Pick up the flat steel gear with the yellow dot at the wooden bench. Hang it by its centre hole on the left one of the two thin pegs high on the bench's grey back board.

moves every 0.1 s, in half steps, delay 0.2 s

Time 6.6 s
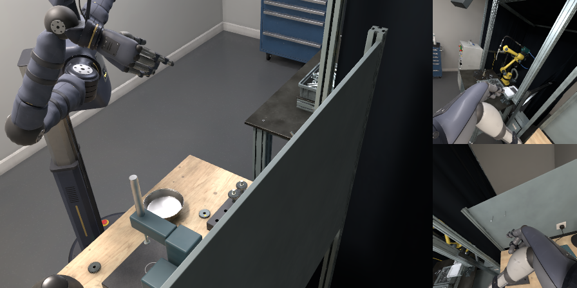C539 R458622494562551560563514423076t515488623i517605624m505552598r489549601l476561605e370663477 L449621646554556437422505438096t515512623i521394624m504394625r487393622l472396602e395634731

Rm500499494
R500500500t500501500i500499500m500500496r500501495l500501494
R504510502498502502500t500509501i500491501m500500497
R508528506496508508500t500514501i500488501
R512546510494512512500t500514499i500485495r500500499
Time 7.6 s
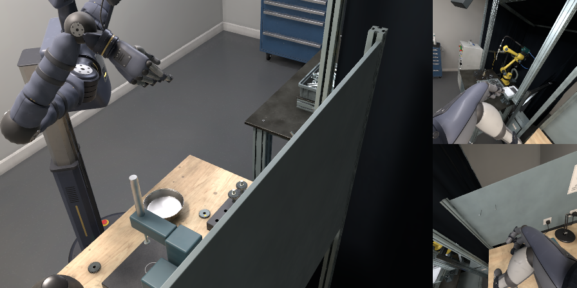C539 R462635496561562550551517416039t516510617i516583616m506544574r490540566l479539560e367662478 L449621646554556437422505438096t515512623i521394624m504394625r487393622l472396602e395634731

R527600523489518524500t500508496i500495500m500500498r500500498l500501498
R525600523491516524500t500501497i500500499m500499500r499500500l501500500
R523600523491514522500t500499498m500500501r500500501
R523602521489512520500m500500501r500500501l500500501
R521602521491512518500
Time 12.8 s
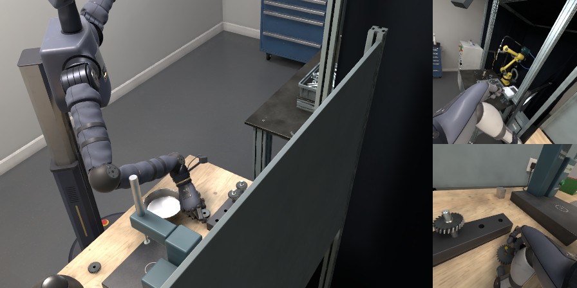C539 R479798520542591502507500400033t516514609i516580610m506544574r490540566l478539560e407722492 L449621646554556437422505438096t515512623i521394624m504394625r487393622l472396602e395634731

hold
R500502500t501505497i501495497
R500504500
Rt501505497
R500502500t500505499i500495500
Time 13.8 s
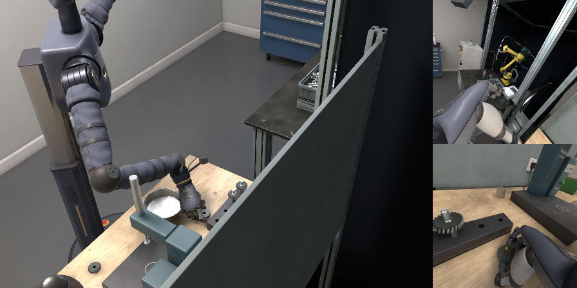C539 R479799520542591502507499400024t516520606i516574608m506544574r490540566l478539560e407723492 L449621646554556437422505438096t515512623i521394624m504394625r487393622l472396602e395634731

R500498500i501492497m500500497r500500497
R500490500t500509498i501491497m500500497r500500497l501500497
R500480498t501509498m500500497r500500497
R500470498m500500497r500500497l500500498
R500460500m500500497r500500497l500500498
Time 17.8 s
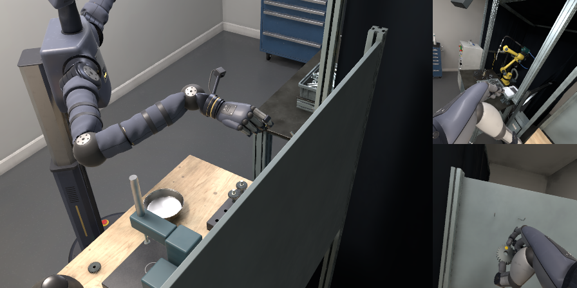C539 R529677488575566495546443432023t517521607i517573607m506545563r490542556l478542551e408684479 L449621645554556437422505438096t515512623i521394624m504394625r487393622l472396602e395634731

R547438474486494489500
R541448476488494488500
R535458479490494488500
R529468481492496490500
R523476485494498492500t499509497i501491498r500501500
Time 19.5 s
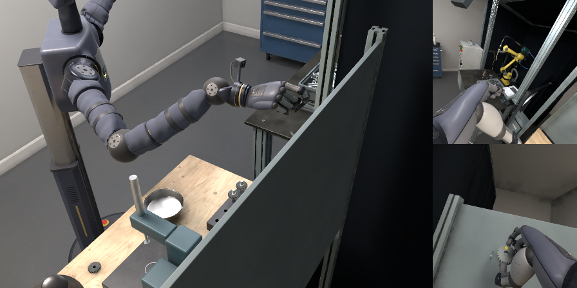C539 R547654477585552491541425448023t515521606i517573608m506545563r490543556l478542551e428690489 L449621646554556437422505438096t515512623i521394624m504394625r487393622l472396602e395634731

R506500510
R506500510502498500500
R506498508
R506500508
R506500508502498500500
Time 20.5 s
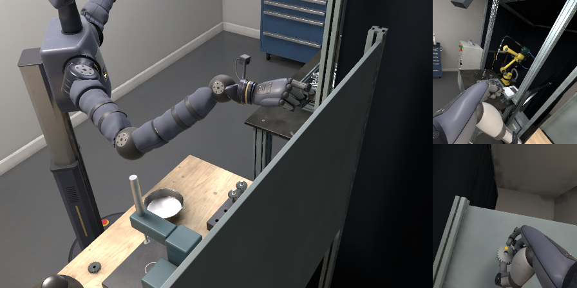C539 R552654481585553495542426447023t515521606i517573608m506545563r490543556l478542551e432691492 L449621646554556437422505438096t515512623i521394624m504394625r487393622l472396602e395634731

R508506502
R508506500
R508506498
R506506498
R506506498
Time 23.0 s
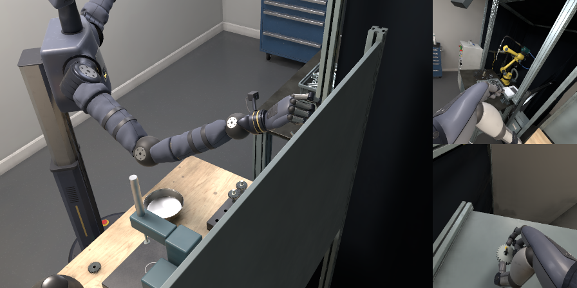C539 R559660478598516487512406469023t517521606i517572608m506545563r490543556l478542551e440710507 L449621646554556437422505438096t515512623i521394624m504394625r487393622l472396602e395634731

R502500500494502488500
R502500498494500490500
R502500498496500494500
R504498498t500509498
R506498496
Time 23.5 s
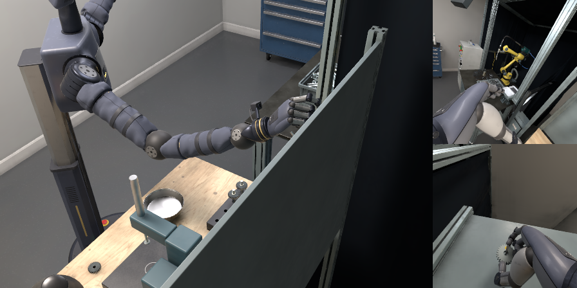C539 R560660478599504486501403476023t517521606i517572608m506545563r490543556l478542551e447714519 L449621646554556437422505438096t515512623i521394624m504394625r487393622l472396602e395634731

R508500494
R508502494
R508502496
R508502496
R506500496
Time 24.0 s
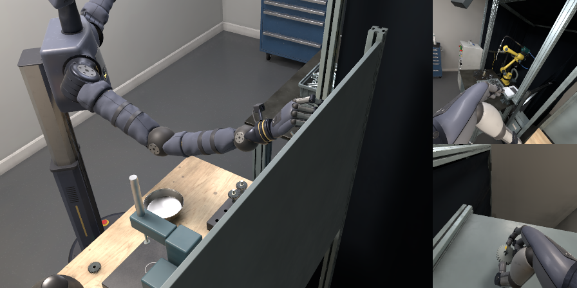C539 R562660476599504485500403477023t516521607i517572608m506545563r490543556l478542551e449712520 L449621646554556437422505438096t515512623i521394624m504394625r487393622l472396602e395634731

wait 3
Rt500504499i501495499
Rt501500500i500499500
Rt500498500i500501500
Rt499497500i499503500
Rt498496500i500504499
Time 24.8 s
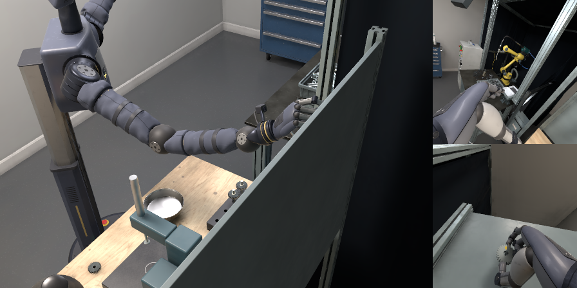C539 R563661476599504485500403477023t517521607i517573608m506545563r490543556l478542551e450710521 L449621646554556437422505438096t515512623i521394624m504394625r487393622l472396602e395634731

Rt499493504i499508504m500499503r500499502l500499501
Rt499491510i499508509m500500506r500500504l501497503
Rm500500506r500499504l500499504
Ri500504505m500500506r500497504l500499503
Ri500502502m500499505r500497504l501499505
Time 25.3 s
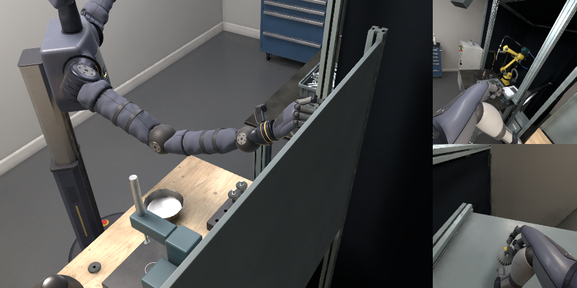C539 R563661476599504485500403477036t515512612i515582613m506544566r490542558l478541552e450710521 L449621646554556437422505438096t515512623i521394624m504394625r487393622l472396602e395634731

R492498502m500499504r500498504
R480498505r500500502l501500504
R466498509r500500502
R452498514r500501501
R439498520r500501501
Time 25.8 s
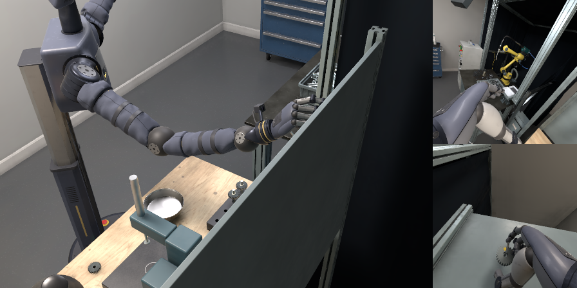C539 R562661476599504485501403477041t515509617i515586618m506543574r490539564l479539558e448712520 L449621646554556437422505438096t515512623i521394624m504394625r487393622l472396602e395634731

R429498525
R427498527
R433498528
R443498526
R451498522e455518478
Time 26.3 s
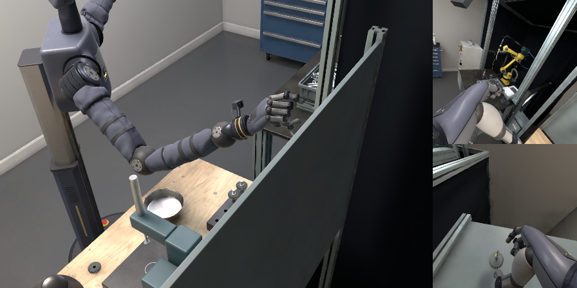C539 R545660482599504485501403477041t515509617i515586618m506543574r490540566l479539560e433725512 L449621645554556437422505438096t515512623i521394624m504394625r487393622l472396602e395634731

R461498517e463512479
R470498513e474508487
R482498507e484506493
R492500502e492502496
Re498500500
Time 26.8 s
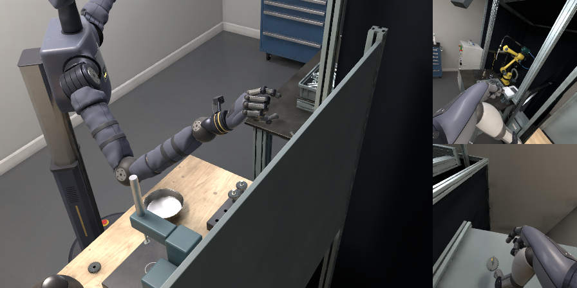C539 R533660488599504485501403476041t515509617i515586618m506543574r490540566l479539560e422730506 L449621646554556437422505438096t515512623i521394624m504394625r487393622l472396602e395634731

hold
hold
hold
hold
hold
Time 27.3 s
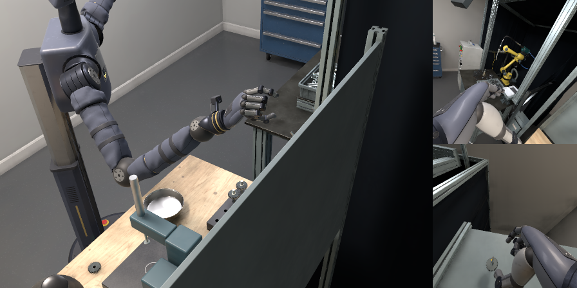C539 R532660488599504485501403476041t515509617i515586618m506543574r490540566l479539560e421730506 L449621646554556437422505438096t515512623i521394624m504394625r487393622l472396602e395634731

hold
hold
hold
hold
hold
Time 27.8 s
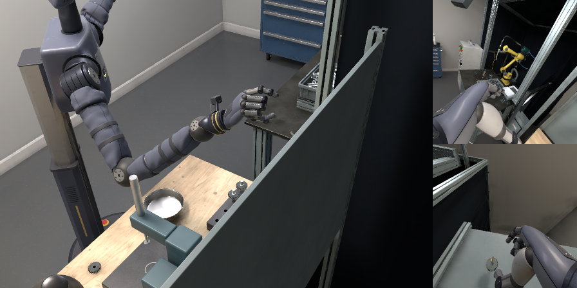C539 R532660488599504485501403476041t515509617i515586618m506543574r490540566l479539560e421730506 L449621646554556437422505438096t515512623i521394624m504394625r487393622l472396602e395634731

done
